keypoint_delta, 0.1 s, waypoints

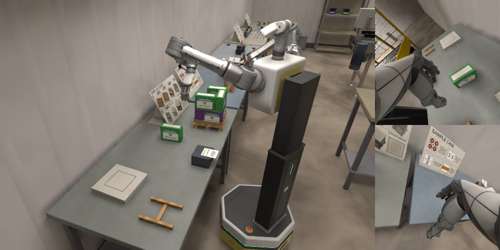R 443 793 1963, 0 100 0, -65 0 76, 95, tips 9 -6 134, 24 103 137, 7 108 135, -11 108 132. L -13 686 1522, 1 100 1, 27 -1 96, 69, tips 12 -8 134, 25 -93 136, 7 -94 136, -11 -94 132. Base. Camera 986, 0 51 86, 100 0 0

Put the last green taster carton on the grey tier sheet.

R501500501502500496495500501t500500500i500505498m500500500r500500500 L469511480494501494500500502t500500500i500499500m500500500r500500500 B500500500
